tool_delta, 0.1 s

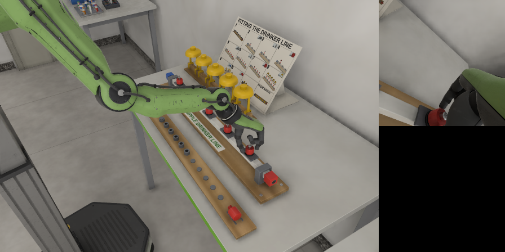R 152 685 713, 5 97 -23, 98 0 22, 19, tips 15 23 125, 15 70 125, 6 44 74, -10 41 66. Base. Camera 786, -4 63 77, 100 7 0

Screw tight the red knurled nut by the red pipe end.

R501500501496491485500t500499500i500500500m500500500r500500500 B500500500
